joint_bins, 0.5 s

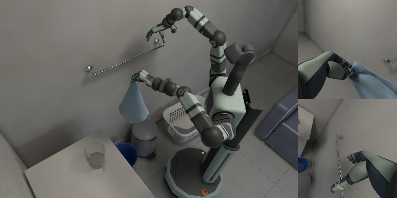R joints 167 -9 -40 72 -61 -50 32, 500 -256 1384, 0 0 -100, 100 0 0, 81, tips 13 -10 103, 18 89 104, 3 89 105, -11 90 102. L joints 147 44 69 108 37 20 -42, 573 106 1389, 72 -26 -65, -61 22 -76, 0, tips 14 -32 105, 18 -44 106, 2 -42 105, -11 -39 103. Torso joints 780. Camera 472 939 2191, 2 -66 -75, -99 -11 8

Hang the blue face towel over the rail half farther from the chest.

128 128 128 128 128 128 128 255 128 128 128 128 128 128 128 128 128 128 128 128 118 103 134 116 105 119 127 0 128 128 128 128 128 128 128 128 128 128 128 128 128
